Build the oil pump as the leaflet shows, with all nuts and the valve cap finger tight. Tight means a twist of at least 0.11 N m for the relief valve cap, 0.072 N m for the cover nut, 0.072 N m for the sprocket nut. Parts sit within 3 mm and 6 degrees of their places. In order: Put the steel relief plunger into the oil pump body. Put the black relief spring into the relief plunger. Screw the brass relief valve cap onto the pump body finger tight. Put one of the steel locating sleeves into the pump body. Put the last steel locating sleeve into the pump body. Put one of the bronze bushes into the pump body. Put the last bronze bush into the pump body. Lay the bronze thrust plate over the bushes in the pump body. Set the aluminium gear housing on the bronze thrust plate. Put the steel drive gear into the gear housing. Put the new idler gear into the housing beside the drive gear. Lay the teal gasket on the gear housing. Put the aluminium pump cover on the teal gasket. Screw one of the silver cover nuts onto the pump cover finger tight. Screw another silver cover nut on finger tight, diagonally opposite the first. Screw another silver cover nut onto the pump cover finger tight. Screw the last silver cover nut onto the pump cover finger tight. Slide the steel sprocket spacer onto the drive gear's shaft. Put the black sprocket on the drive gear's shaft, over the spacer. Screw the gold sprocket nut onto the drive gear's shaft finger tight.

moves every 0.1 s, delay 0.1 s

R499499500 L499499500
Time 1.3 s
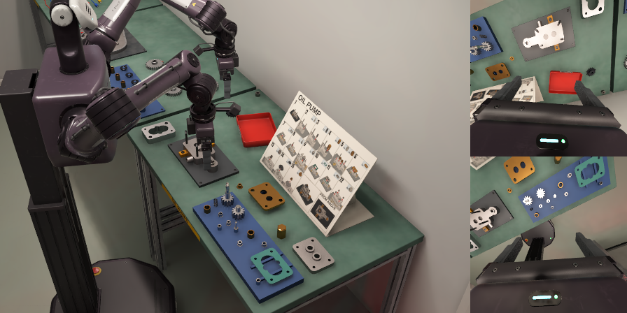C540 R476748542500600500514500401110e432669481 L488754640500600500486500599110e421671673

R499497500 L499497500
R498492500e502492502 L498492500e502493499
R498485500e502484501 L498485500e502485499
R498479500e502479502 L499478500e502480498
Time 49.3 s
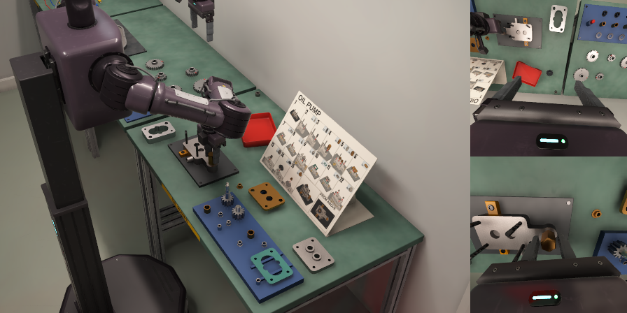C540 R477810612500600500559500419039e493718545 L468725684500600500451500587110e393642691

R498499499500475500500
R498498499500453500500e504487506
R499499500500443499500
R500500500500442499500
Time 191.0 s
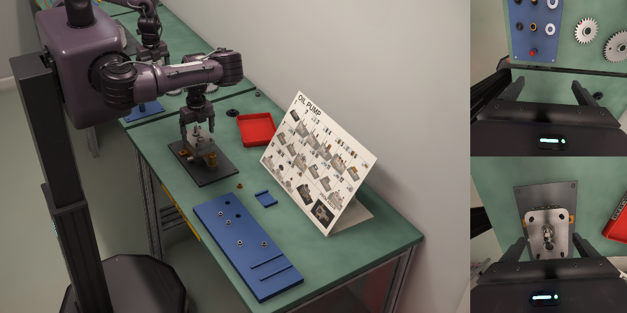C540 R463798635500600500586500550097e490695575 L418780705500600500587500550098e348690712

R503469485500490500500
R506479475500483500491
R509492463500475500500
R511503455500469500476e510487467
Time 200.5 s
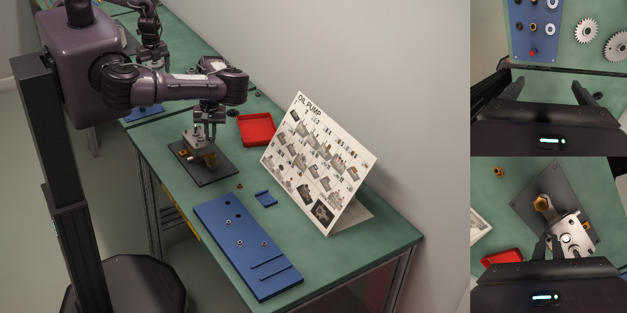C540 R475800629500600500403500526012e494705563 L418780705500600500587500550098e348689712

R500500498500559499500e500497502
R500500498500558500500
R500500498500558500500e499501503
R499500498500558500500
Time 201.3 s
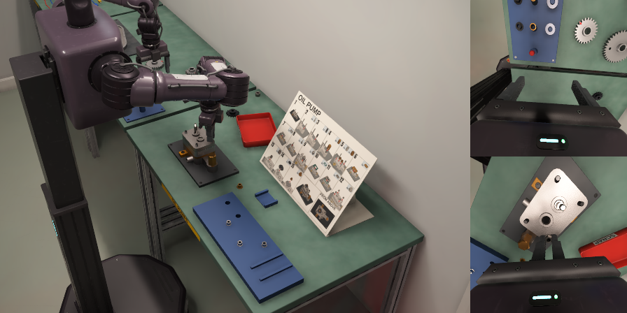C540 R475801629500600500537500593012e494705563 L418780705500600500587500550098e348689712

R499500498500558500500e499502502
R499500498500559500500e499499504
R499500499500559500500e499501503
R499500499500558500500e499502502
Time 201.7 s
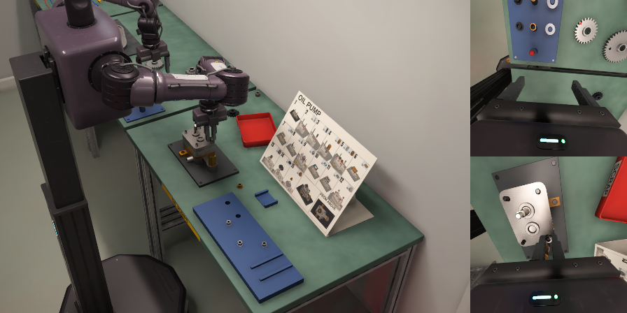C540 R475801629500600500598500518012e494705563 L418780705500600500587500550098e348690712

R499500499500558500500e499502502
R499500499500557500500e499501502
R499500499500551500500e499500503
R499500499500542500510
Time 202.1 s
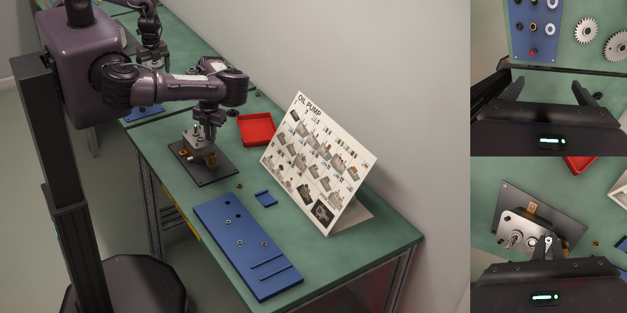C540 R475801629500600499579500438012e494705563 L418780705500600500587500550098e348689712

R499500499500524500509
R499500499500508500500
hold
hold
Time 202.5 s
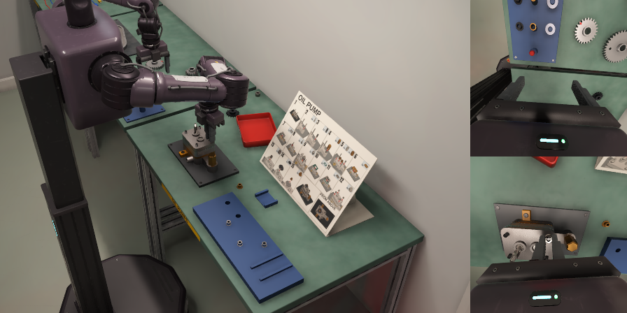C540 R475801629500600499563499423014e494707563 L418780705500600500587500550098e348689712

hold
R500499498500495500500
R501499498500475500500
R501499499501453500500e501486506
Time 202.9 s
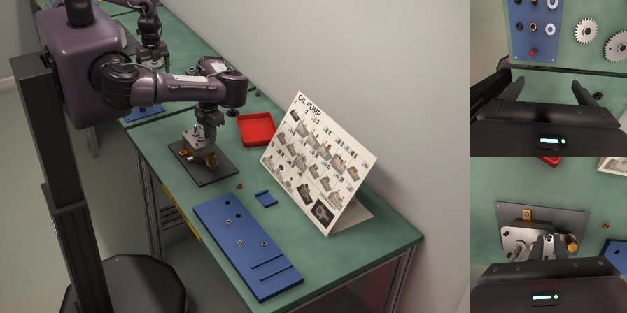C540 R475801629500600499570499428021e494707563 L418780705500600500587500550098e348689712

R500499499501444501500
R499499499500442500500
R499499499500441500500e499483509
R499499498500442500500
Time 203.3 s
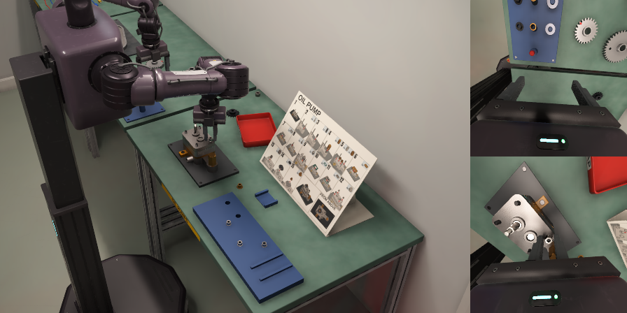C540 R475801629500600500600500506021e494701565 L418780705500600500587500550098e348690712

R500499498500442500500
R500499498500442500500e497483510
R500499499500442500500
R499499499500442500500
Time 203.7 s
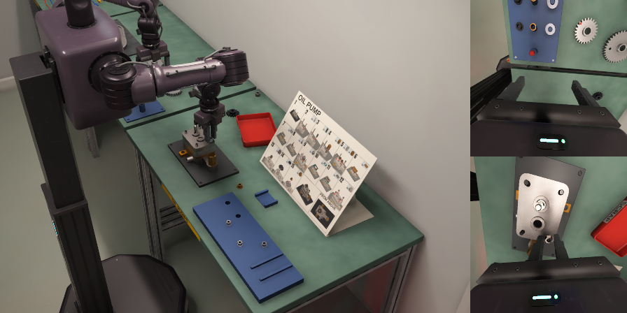C540 R475801629500600499549500587021e493691570 L418780705500600500587500550098e348690712

R499499498500441501500e496483509
R500499498501442500500
R500500499501442500500e492480513
R499500498500442500500
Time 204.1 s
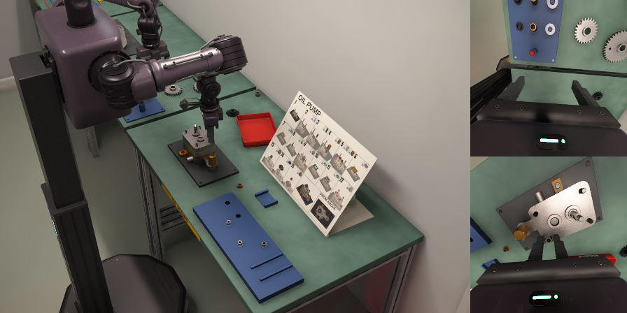C540 R475801629500600500473500596021e492685572 L418780705500600500587500550098e348689712

R499499499500442500500e494491509
R500499499500442500500e497495504
R500499498500442501500e498497503
R500499498500442501500e500499500
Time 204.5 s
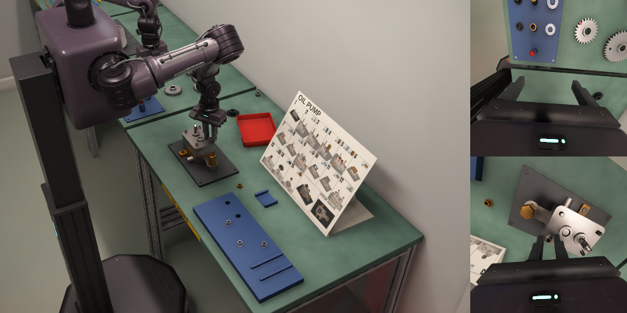C540 R475801629500600499404500528021e489679577 L418780705500600500587500550098e348689712

R500500499501442500500e501502499
R499500499501442500500e499501502
R499499499500441500500e499500502
R500499499500443500500e502504498
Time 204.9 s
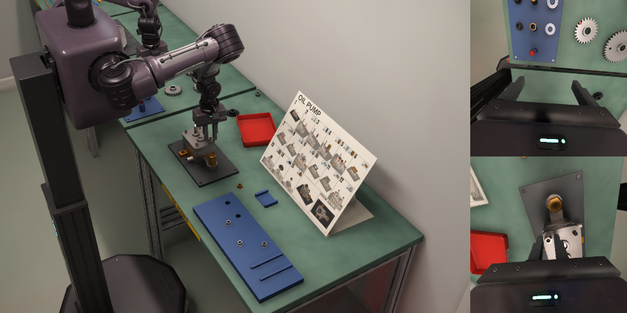C540 R475801629500600500412500452021e489679577 L418780705500600500587500550098e348689712

R500499499500450500500e503508497
R500499498500460500479e504509495
R500500498500477500500
hold
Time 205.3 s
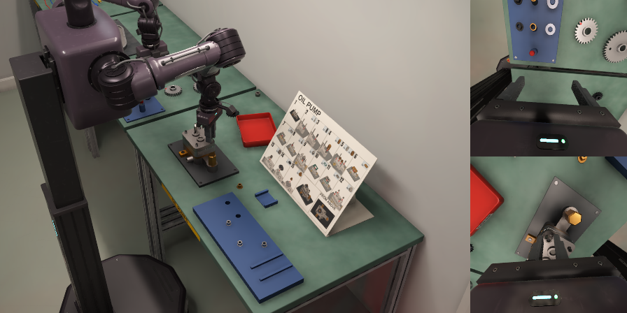C540 R475801629500600500464500407021e490681575 L418780705500600500587500550098e348690712

R499499499500499500500
hold
hold
hold
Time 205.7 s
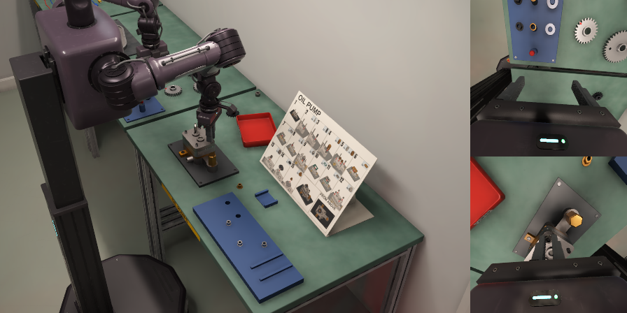C540 R475801629500600500465500406012e490681575 L418780705500600500587500550098e348690712

hold
R499499499500525500500
R499499499500550500500
R499499499501558500500
R499499499501558500500
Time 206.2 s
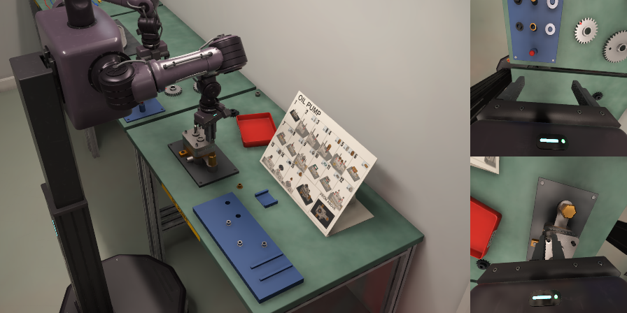C540 R475801629500600499426500433012e491685573 L418780705500600500587500550098e348690712

R499499499500559500500
R499499499500559500500
R499499499500558500500
R499499499500558500500
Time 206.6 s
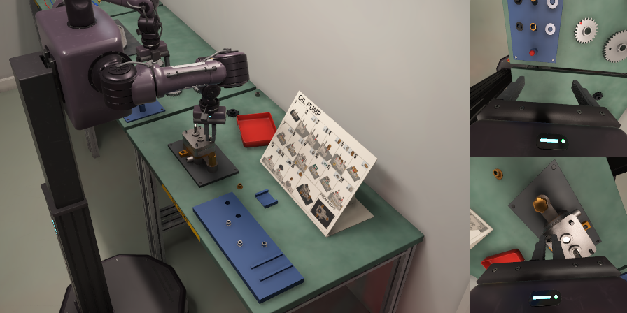C540 R475801629500600499404500528012e494696567 L418780705500600500587500550098e348690712

R499499499500558499500
R500499499500559499500
R500499499500559500500e499514497
R500499499500558500500
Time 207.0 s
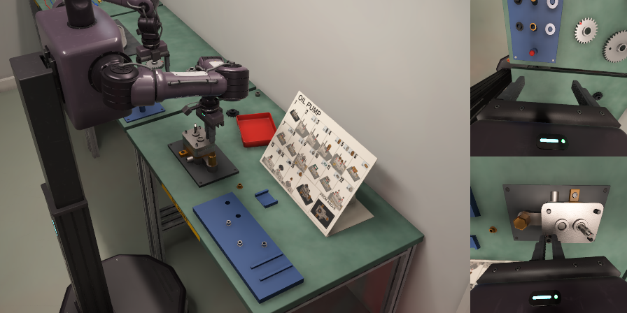C540 R475801629500600500462500593012e494703564 L418780705500600500587500550098e348690712

R500499499500558499500e499508498
R500499499500558499500e499503501
R500499499500558500500e499502502
R500499498500558500500e499501503
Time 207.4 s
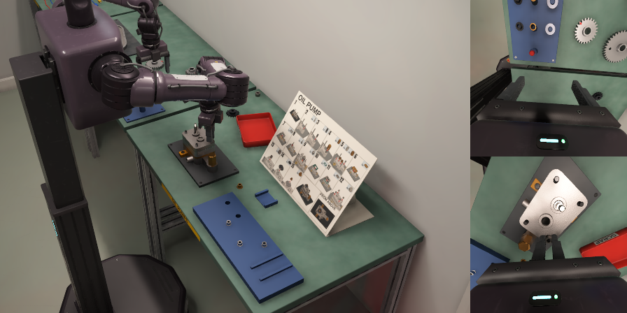C540 R475801629500600500538500592012e494705563 L418780705500600500587500550098e348689712

R500499498500559500500e500497502
R500499498500558500500e499501503
R500499498500558500500e499501503
R500499498500558500500e499501502
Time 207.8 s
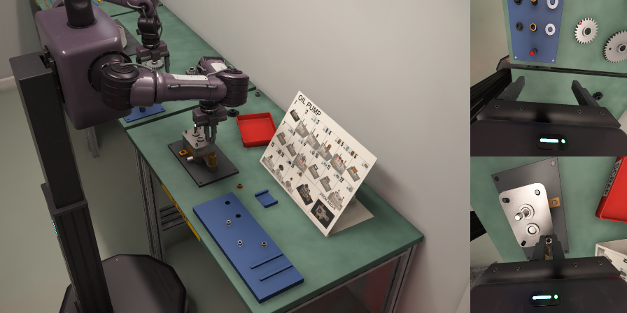C540 R475801629500600500599500517012e494705563 L418780705500600500587500550098e348690712

R499499498500559500500e499500503
R499499498500557500500e499502502
R499499498500550500500
R499499498500541500510
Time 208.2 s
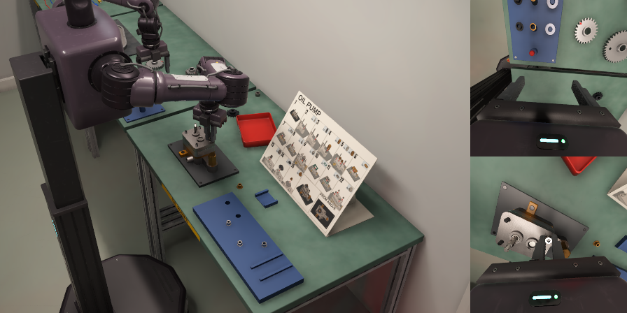C540 R475801629500600500578500438012e494707562 L418780705500600500587500550098e348689712

R499499498500524500509
hold
hold
hold
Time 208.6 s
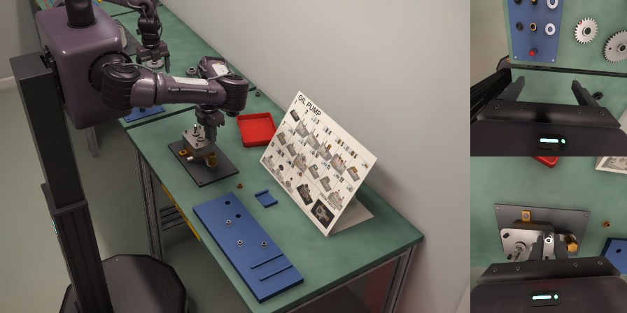C540 R475801629500600500563500423021e493709562 L418780705500600500587500550098e348689712

hold
R500500499500496500500
R500500499500475500500
R499499499500453500500e501486507
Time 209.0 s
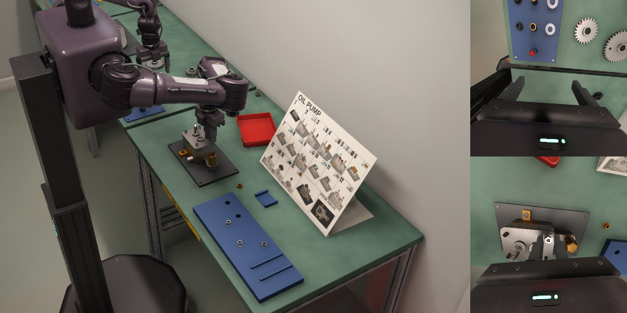C540 R475801629500600500575500434021e494708562 L418780705500600500587500550098e348689712

R499499499500444500500
R500499499500442500500
R500499498500441500500e500484508
R499499498500442500500
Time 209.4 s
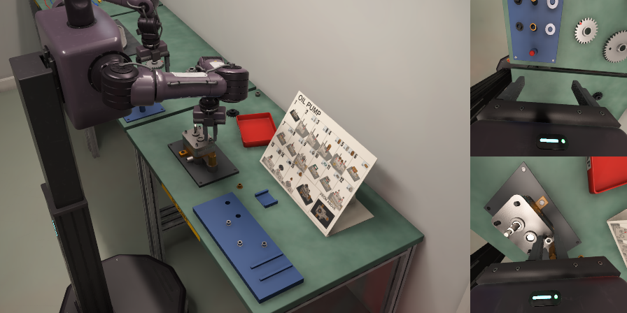C540 R475801629500600500599500516021e494701565 L418780705500600500587500550098e348689712

R499499498500442501500
R499499498500442501500e498484510
R500499499501442500500
R500499499501441500500
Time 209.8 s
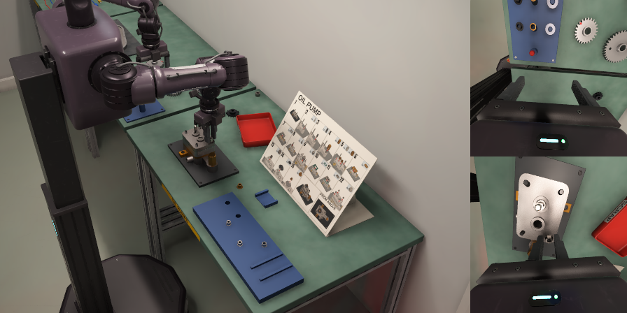C540 R475801629500600499559501581021e494695567 L418780705500600500587500550098e348690712

R499499498500442500500e495482512
R499499498500442500500
R500499499501441500500
R500500499501442500500e492482513
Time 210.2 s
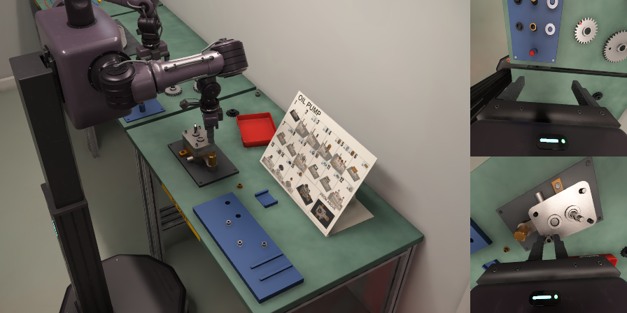C540 R475801629500600500462500592021e492686572 L418780705500600500587500550098e348689712

R500499498500442500500
R499499498500442500500e494489509
R499499499500442500500e496494506
R500500498500442500500e498498503
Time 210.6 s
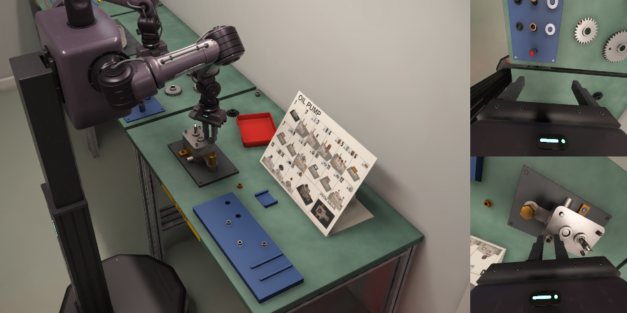C540 R475801629500600499404500528021e489679577 L418780705500600500587500550098e348689712

R500499498500442501500e499501502
R500499499500442501500e501501499
R500500499501442500500e499500502
R499500499501443500500e501502499
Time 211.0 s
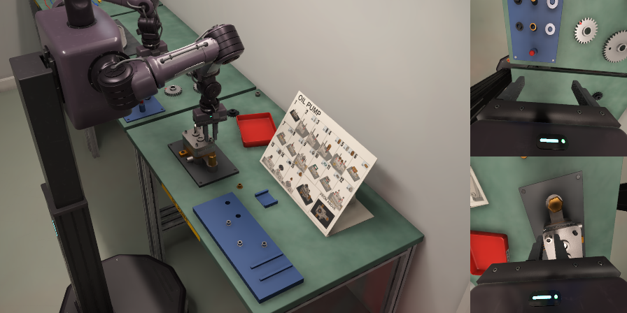C540 R475801629500600499412500453021e489679577 L418780705500600500587500550098e348689712

R499499499500449500500e503509497
R500499498500460500479e504510495
R500499498500477500500
hold
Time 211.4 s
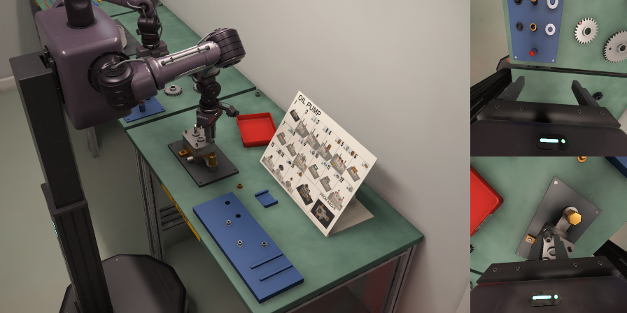C540 R475801629500600500464500407017e490681575 L418780705500600500587500550098e348690712

hold
hold
hold
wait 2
R499500498500525500500
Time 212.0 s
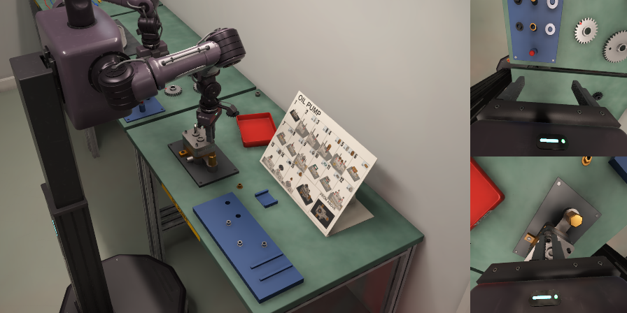C540 R475801629500600500464500407012e490681575 L418780705500600500587500550098e348690712

R499500499500550500500
R499500499500557500500
R499500499500558500500
R499500499500559500500
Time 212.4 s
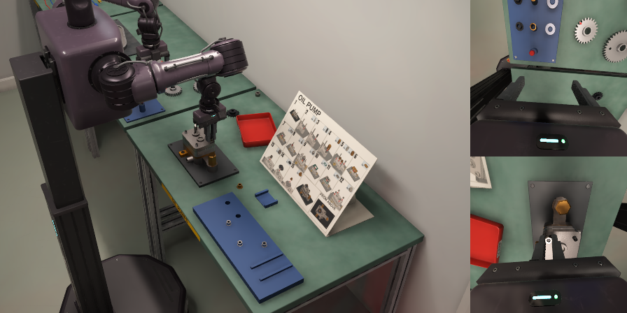C540 R475801629500600499412500452012e492687572 L418780705500600500587500550098e348690712

R499500499500559500500
R499500499500558500500
R499500499500558500500
R499499499500558499500
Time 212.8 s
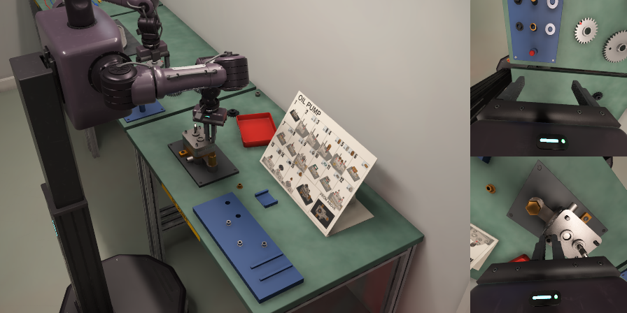C540 R475801629500600499413500549012e494698566 L418780705500600500587500550098e348690712

R499499499500558499500e500514495
R500499499500558500500
R500499499500558500500
R500499499500559500500e498513498
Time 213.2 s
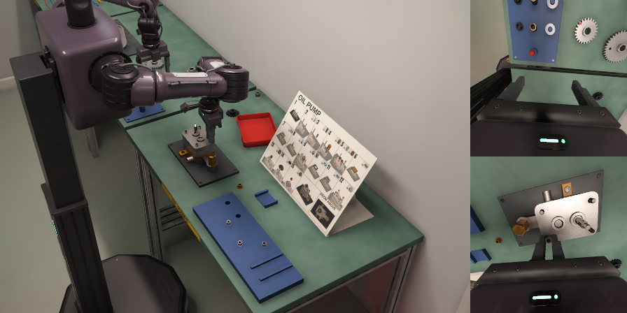C540 R475801629500600499483501599012e494705564 L418780705500600500587500550098e348690712

R500499499500559500500e499504500
R500499499500558499500e500498501
R500499499500558499500e500499501
R500499498500558500500e499501503
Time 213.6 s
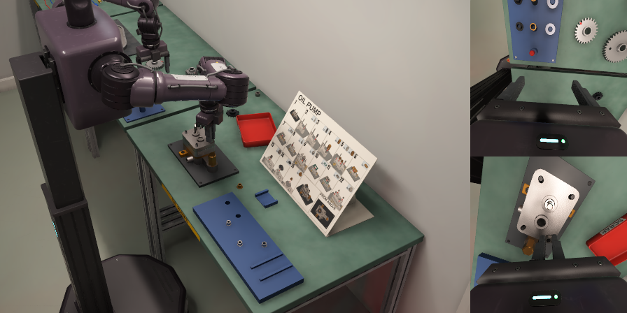C540 R475801629500600500567500574012e494706563 L418780705500600500587500550098e348690712

R500499498500558500500e499501502
R499499498500558500500e499499504
R499499498500559500500e499501503
R499499498500558500500e499501503
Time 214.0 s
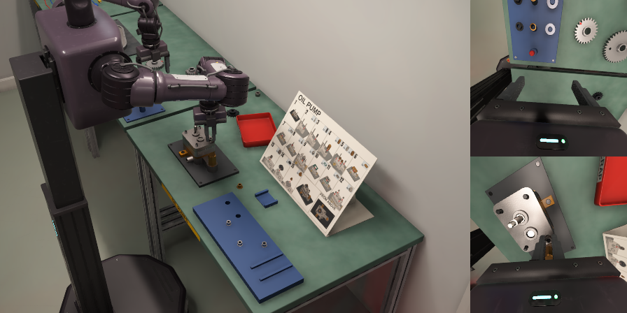C540 R475801629500600500600500494012e494706563 L418780705500600500587500550098e348689712

R499499498500557500500e499502502
R499499498500550500500
R499499498500540500510
R499499498500523500509
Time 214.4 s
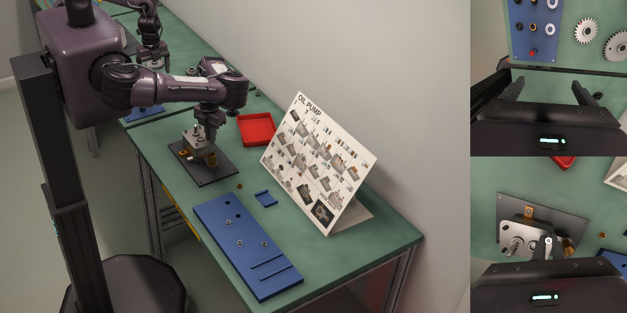C540 R475801629500600500573500432012e494707562 L418780705500600500587500550098e348690712

hold
hold
hold
hold
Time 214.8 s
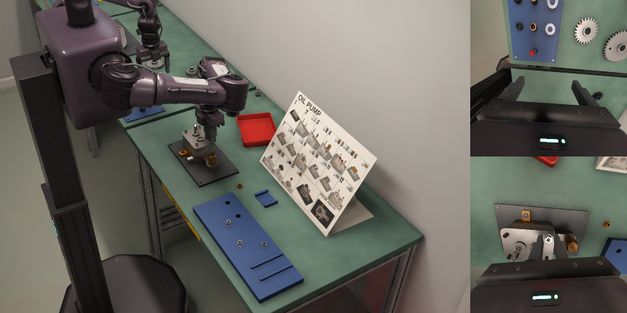C540 R475801629500600500563500423021e493709562 L418780705500600500587500550098e348689712

R500500499500496500500
R500500499500475500500e500493506
R500499499500453500500
R499499499500444500500e501484507
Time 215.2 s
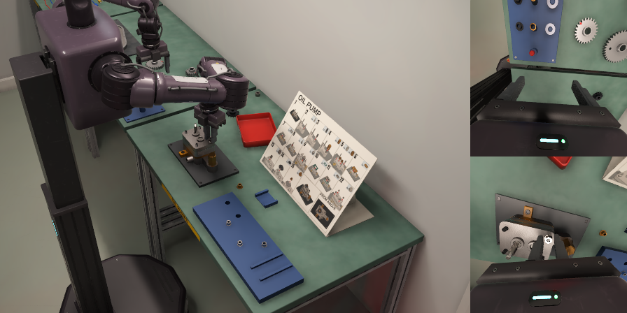C540 R475801629500600499587500451021e494706563 L418780705500600500587500550098e348690712

R499499499500442500500
R500499499500442500500
R500499498500441501500e499484509
R499500498500442501500
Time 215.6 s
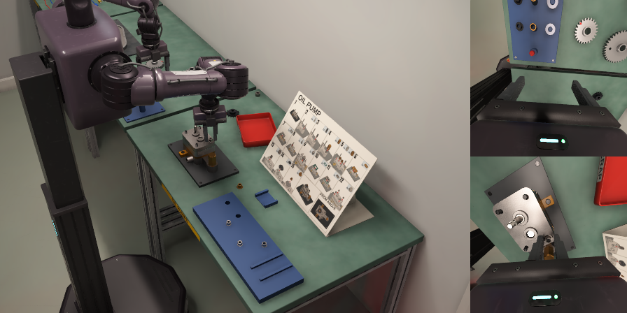C540 R475801629500600499596500527021e494701565 L418780705500600500587500550098e348690712

R499499499501442500500
R499499498501442500500e498483509
R500499498500442500500
R500499498500442500500
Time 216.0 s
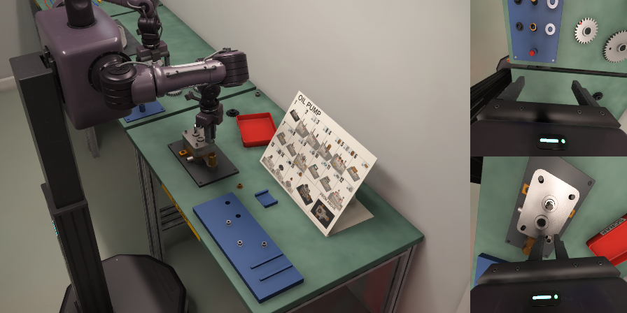C540 R475801629500600499528501596021e493691570 L418780705500600500587500550098e348690712

R499499499500442500500e495482511
R500499499501442500500
R500499499501441500500e492481513
R500500498500442500500
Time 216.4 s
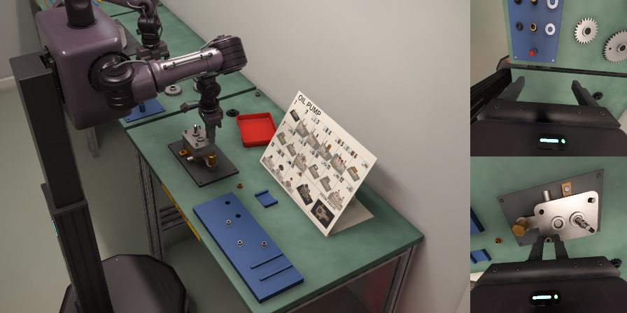C540 R475801629500600500442500582021e490683574 L418780705500600500587500550098e348690712

R499499498500442500500e493487510
R499499498500442500500e498497503
R500499498500442500500e499500502
R500500499500442501500e499500502
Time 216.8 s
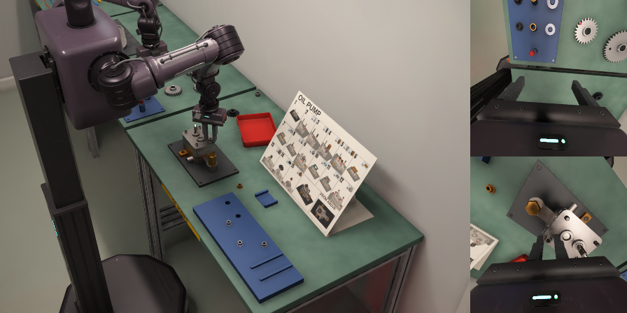C540 R475801629500600500400500507021e489680577 L418780705500600500587500550098e348689712

R500499499500441501500e500503501
R499499499500441500500e500502501
R499499499501443500500e499501502
R499500498500450500500e502506498
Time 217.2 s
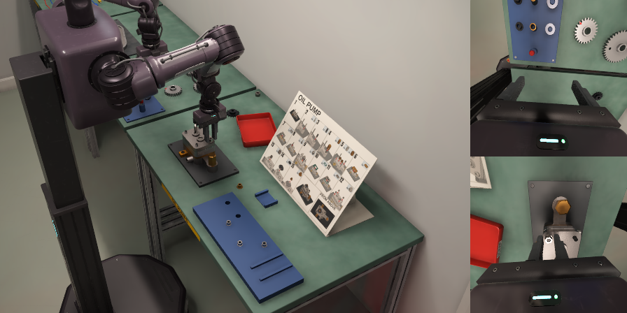C540 R475801629500600500432500426021e489679577 L418780705500600500587500550098e348689712

R500500498500460500479e504509495
R500500498500477500500
hold
R499499499500499500500
